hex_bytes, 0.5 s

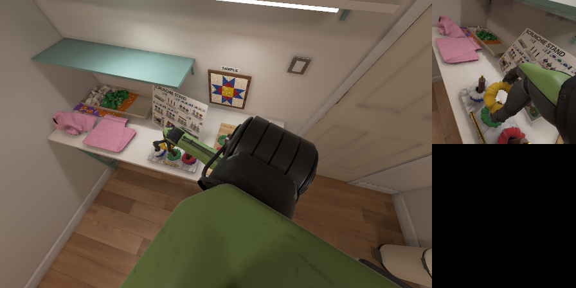R -271 697 409, -28 95 -10, -33 0 94, 80, tips 14 -2 125, 23 92 125, 7 93 125, -10 43 56. Base. Head -58 60. Camera 1640, 0 87 50, 100 0 0

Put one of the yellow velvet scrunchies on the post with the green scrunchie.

77180F9C481D7EE7CF523800800800800800800800800800800800800800800800800800
